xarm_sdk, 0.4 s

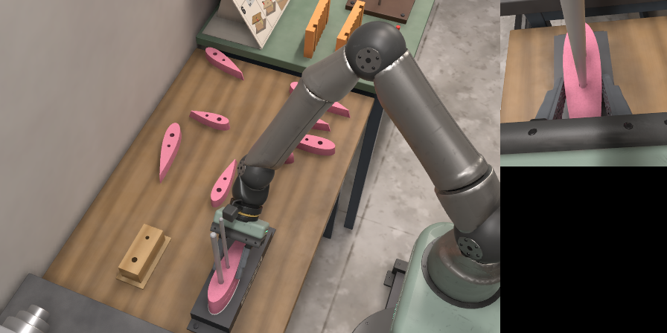R 493 151 838, 0 71 -71, 100 0 1, 42. Base. Camera 221 639 1985, 24 -53 -81, -92 -38 -2
arm.set_servo_cartesian([493.4, 151.2, 838.4, 179.5, -45.2, 90.5])
arm.set_gripper_position(325)
base.move(0.0, 0.0, 0.0)

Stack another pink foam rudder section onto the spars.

arm.set_servo_cartesian([493.6, 150.2, 838.4, 179.5, -45.0, 90.5])
arm.set_gripper_position(541)
